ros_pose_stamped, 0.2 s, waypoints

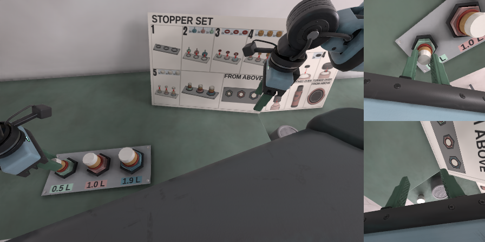R 377 -349 119, 0 0 -100, 78 -63 0, 60. L 405 262 69, 0 0 -100, -88 -47 -1, 25. Base. Camera 176 -24 456, 51 -18 -84, -34 -94 0
right_pose: {position: {x: 0.3769, y: -0.3492, z: 0.1187}, orientation: {x: -0.902, y: -0.431, z: -0.001, w: 0.002}}
right_gripper: {position: 0.0600}
left_pose: {position: {x: 0.4053, y: 0.2616, z: 0.0691}, orientation: {x: -0.856, y: 0.516, z: -0.001, w: 0.003}}
left_gripper: {position: 0.0247}
base: {forward: 0.0000, left: 0.0000, turn_left: 0.000}

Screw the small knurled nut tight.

right_pose: {position: {x: 0.3766, y: -0.3492, z: 0.1190}, orientation: {x: -0.902, y: -0.431, z: -0.001, w: 0.002}}
left_pose: {position: {x: 0.4038, y: 0.2613, z: 0.0683}, orientation: {x: -0.718, y: 0.696, z: -0.002, w: -0.002}}
left_gripper: {position: 0.0155}
